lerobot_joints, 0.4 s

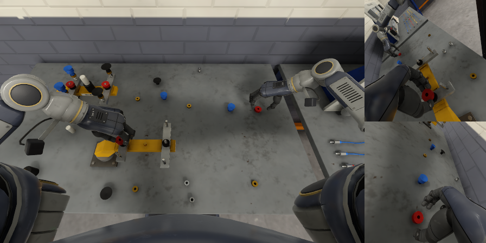R joints 67 73 -92 67 112 -70 -77, 498 -341 38, 0 0 -100, 34 94 0, 52, tips 15 11 125, 23 77 125, 6 78 126, -10 41 66, -22 39 60. L joints 86 74 -86 125 108 -79 -53, 291 192 147, 1 0 -100, 1 100 0, 22, tips 15 -27 124, 24 -63 125, 6 -65 125, -10 -43 56, -22 -42 51. Torso joints 610. Base. Head 0 60. Camera 99 0 594, 50 0 -87, 0 -100 0
{"right_j1.pos": 66.9, "right_j2.pos": 73.3, "right_j3.pos": -92.3, "right_j4.pos": 67.5, "right_j5.pos": 112.0, "right_j6.pos": -70.2, "right_j7.pos": -77.4, "right_grip.pos": 54, "right_thumb_x.pos": 15.4, "right_thumb_y.pos": 10.8, "right_thumb_z.pos": 124.7, "right_index_x.pos": 23.3, "right_index_y.pos": 77.3, "right_index_z.pos": 125.5, "right_middle_x.pos": 6.0, "right_middle_y.pos": 78.3, "right_middle_z.pos": 125.6, "right_ring_x.pos": -10.1, "right_ring_y.pos": 40.5, "right_ring_z.pos": 65.7, "right_little_x.pos": -21.6, "right_little_y.pos": 38.8, "right_little_z.pos": 59.7, "left_j1.pos": 85.7, "left_j2.pos": 73.8, "left_j3.pos": -85.6, "left_j4.pos": 124.8, "left_j5.pos": 107.9, "left_j6.pos": -79.1, "left_j7.pos": -52.9, "left_grip.pos": 23, "left_thumb_x.pos": 14.7, "left_thumb_y.pos": -26.8, "left_thumb_z.pos": 124.4, "left_index_x.pos": 23.7, "left_index_y.pos": -62.8, "left_index_z.pos": 125.4, "left_middle_x.pos": 6.2, "left_middle_y.pos": -64.9, "left_middle_z.pos": 125.0, "left_ring_x.pos": -10.4, "left_ring_y.pos": -42.7, "left_ring_z.pos": 55.9, "left_little_x.pos": -22.4, "left_little_y.pos": -42.1, "left_little_z.pos": 50.9, "t1.pos": 609.6, "forward.pos": 0.0, "left.pos": 0.0, "turn_left.pos": 0.0, "pan.pos": 0.0, "tilt.pos": 60.1}

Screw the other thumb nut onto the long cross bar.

{"right_j1.pos": 66.5, "right_j2.pos": 71.1, "right_j3.pos": -92.7, "right_j4.pos": 65.8, "right_j5.pos": 110.7, "right_j6.pos": -69.2, "right_j7.pos": -79.1, "right_grip.pos": 49, "right_thumb_x.pos": 14.9, "right_thumb_y.pos": 15.9, "right_thumb_z.pos": 124.2, "right_index_x.pos": 23.4, "right_index_y.pos": 75.9, "right_index_z.pos": 125.5, "right_middle_x.pos": 6.0, "right_middle_y.pos": 75.0, "right_middle_z.pos": 125.1, "right_ring_x.pos": -10.1, "right_ring_y.pos": 40.5, "right_ring_z.pos": 65.8, "right_little_x.pos": -20.9, "right_little_y.pos": 38.6, "right_little_z.pos": 59.3, "left_j1.pos": 85.7, "left_j2.pos": 73.8, "left_j3.pos": -85.6, "left_j4.pos": 124.8, "left_j5.pos": 107.9, "left_j6.pos": -79.1, "left_j7.pos": -52.9, "left_grip.pos": 8, "left_thumb_x.pos": 15.4, "left_thumb_y.pos": -35.7, "left_thumb_z.pos": 122.4, "left_index_x.pos": 22.9, "left_index_y.pos": -57.5, "left_index_z.pos": 123.7, "left_middle_x.pos": 6.2, "left_middle_y.pos": -61.7, "left_middle_z.pos": 124.0, "left_ring_x.pos": -10.7, "left_ring_y.pos": -43.0, "left_ring_z.pos": 56.4, "left_little_x.pos": -22.0, "left_little_y.pos": -42.2, "left_little_z.pos": 51.1, "t1.pos": 609.6, "forward.pos": -0.1, "left.pos": 0.1, "turn_left.pos": 0.0, "pan.pos": 0.0, "tilt.pos": 60.1}
